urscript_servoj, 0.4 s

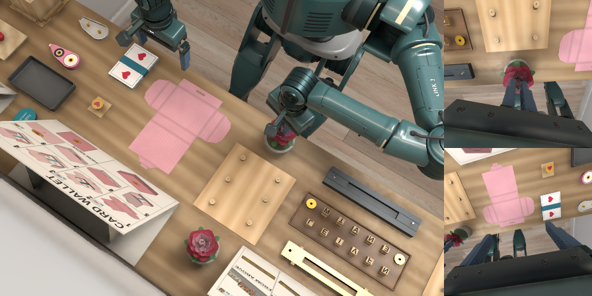R joints 87 49 -60 119 -78 115 -107, 367 -197 251, 0 0 -100, 0 -100 0, 110. L joints 96 40 -97 132 -88 85 -106, 313 115 123, 0 0 -100, -29 -96 0, 11. Torso joints 397. Base. Camera 769 217 1120, -30 -19 -94, -56 83 2
servoj([1.5112, 0.8494, -1.0484, 2.0840, -1.3586, 2.0035, -1.8706]) # right
rq_move(0) # right
servoj([1.6792, 0.7042, -1.6880, 2.2984, -1.5384, 1.4792, -1.8448]) # left
rq_move(229) # left
set_torso([0.397])
set_base([0.000, 0.000, 0.0000])

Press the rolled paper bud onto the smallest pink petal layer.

servoj([1.5103, 0.8504, -1.0484, 2.0854, -1.3591, 2.0027, -1.8705]) # right
servoj([1.6869, 0.7035, -1.6793, 2.2965, -1.5251, 1.4858, -1.8465]) # left
rq_move(234) # left
